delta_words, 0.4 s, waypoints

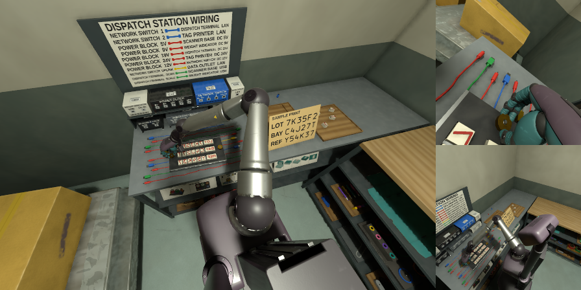R -271 731 430, 0 100 0, -98 0 -20, 17, tips 11 29 124, 24 62 126, 6 59 124, -10 43 56, -22 42 51. Base. Camera 772, 0 83 56, 100 0 0

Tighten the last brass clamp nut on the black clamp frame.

R near 2 tipaway 0 close 10t501500500i500500500m500500500r500499500l500499501 B500500500
